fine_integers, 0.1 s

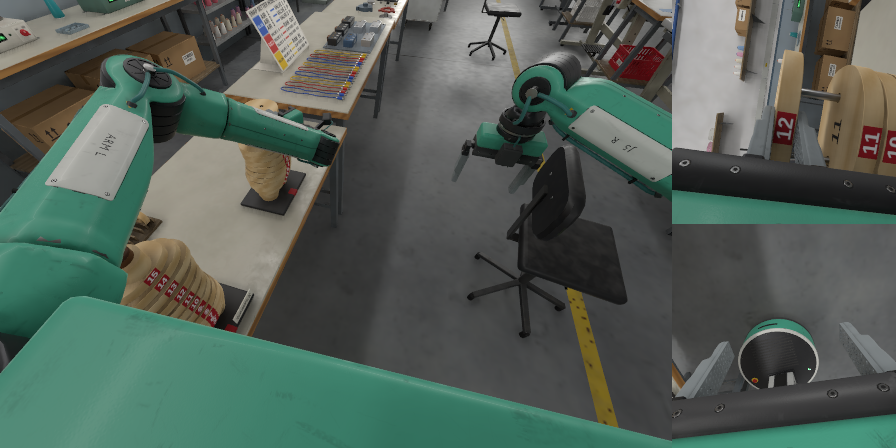R 611 -210 1054, 0 1 -100, -9 -100 0, 110. L 762 352 1041, 49 87 1, 0 1 -100, 20. Base. Camera 130 16 1455, 59 13 -80, 22 -98 0
61115,-20976,105362,-31338,1338,51,11000,76241,35219,104122,-15265,4021,-3924,1967,0,0,0

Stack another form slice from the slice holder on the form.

61076,-20984,105387,-31339,1337,46,11000,76262,35171,102416,-15241,4024,-3935,0,-1,-17,-1
